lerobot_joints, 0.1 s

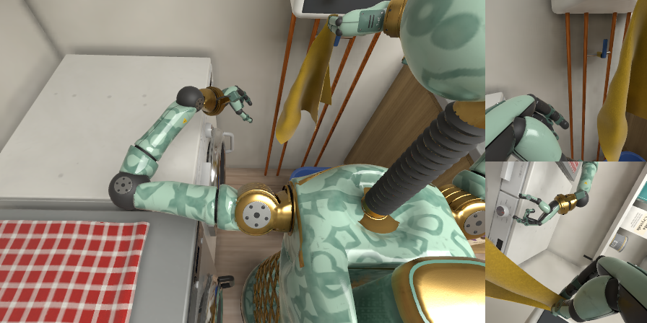R joints 143 31 80 94 117 35 126, 429 24 1158, 89 22 -41, -24 97 0, 0, tips 12 34 105, 14 45 106, 5 38 53. L joints 132 88 64 121 108 50 -135, 382 196 947, 0 -67 -75, -100 0 0, 32, tips 12 -9 105, 12 -70 105, 5 -37 62. Torso joints 573. Camera -115 217 1439, 56 -1 -83, 1 -100 2
{"right_j1.pos": 142.9, "right_j2.pos": 31.0, "right_j3.pos": 80.1, "right_j4.pos": 94.1, "right_j5.pos": 116.6, "right_j6.pos": 35.3, "right_j7.pos": 125.6, "right_grip.pos": 0, "right_thumb_x.pos": 12.4, "right_thumb_y.pos": 34.0, "right_thumb_z.pos": 105.3, "right_index_x.pos": 13.6, "right_index_y.pos": 45.0, "right_index_z.pos": 106.0, "right_middle_x.pos": 5.1, "right_middle_y.pos": 37.9, "right_middle_z.pos": 52.7, "left_j1.pos": 131.9, "left_j2.pos": 88.4, "left_j3.pos": 63.7, "left_j4.pos": 120.8, "left_j5.pos": 107.8, "left_j6.pos": 49.7, "left_j7.pos": -135.1, "left_grip.pos": 39, "left_thumb_x.pos": 12.3, "left_thumb_y.pos": -8.9, "left_thumb_z.pos": 104.9, "left_index_x.pos": 12.4, "left_index_y.pos": -69.8, "left_index_z.pos": 105.3, "left_middle_x.pos": 5.4, "left_middle_y.pos": -36.6, "left_middle_z.pos": 62.5, "t1.pos": 572.6}

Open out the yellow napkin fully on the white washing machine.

{"right_j1.pos": 144.2, "right_j2.pos": 29.8, "right_j3.pos": 78.9, "right_j4.pos": 93.3, "right_j5.pos": 115.9, "right_j6.pos": 36.0, "right_j7.pos": 127.8, "right_grip.pos": 0, "right_thumb_x.pos": 15.0, "right_thumb_y.pos": 54.0, "right_thumb_z.pos": 96.7, "right_index_x.pos": 17.7, "right_index_y.pos": 25.1, "right_index_z.pos": 97.0, "right_middle_x.pos": 5.2, "right_middle_y.pos": 37.9, "right_middle_z.pos": 52.7, "left_j1.pos": 131.9, "left_j2.pos": 88.3, "left_j3.pos": 63.7, "left_j4.pos": 120.9, "left_j5.pos": 107.8, "left_j6.pos": 49.7, "left_j7.pos": -134.9, "left_grip.pos": 40, "left_thumb_x.pos": 12.2, "left_thumb_y.pos": -8.2, "left_thumb_z.pos": 104.5, "left_index_x.pos": 12.5, "left_index_y.pos": -70.1, "left_index_z.pos": 105.3, "left_middle_x.pos": 5.4, "left_middle_y.pos": -36.6, "left_middle_z.pos": 62.6, "t1.pos": 572.6}
